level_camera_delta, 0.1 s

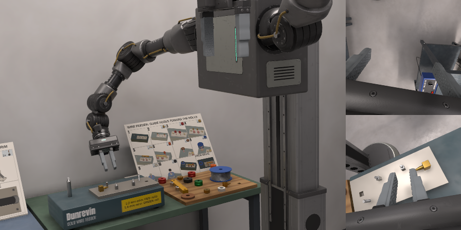R -265 481 1714, 27 73 -62, -94 7 -33, 23. L 93 31 859, 0 100 0, 41 0 -91, 110. Base. Camera 1417, -1 17 99, 100 5 0

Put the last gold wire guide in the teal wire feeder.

R541489520509517497503 L500500500 B500500500
